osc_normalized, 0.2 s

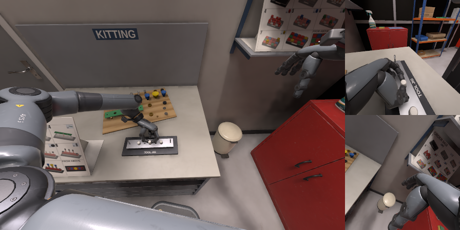R 521 -294 1267, 0 0 -100, 100 0 0, 96, tips 17 -13 122, 29 106 123, 6 107 125, -18 107 121. L 418 185 889, -58 -12 -80, -20 98 0, 3, tips 17 -31 108, 25 -58 108, 6 -44 69, -13 -41 61. Base. Head 10 50. Camera 126 14 1500, 63 11 -77, 17 -98 0

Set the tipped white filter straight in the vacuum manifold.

[0.000, 0.000, 0.000, 0.000, 0.000, 0.000, -1.00, 0.000, 0.000, 0.000, 0.000, 0.000, 0.000, 0.000, 0.000, 0.000, 0.000, 0.000, 0.000, 0.001, 0.001, -0.013, 0.000, 0.000, 0.000, 0.99, 0.000, 0.000, 0.000, 0.000, 0.000, 0.000, 0.000, 0.000, 0.000, 0.000, 0.000, 0.000, 0.000, 0.000, 0.000, 0.000, 0.000]
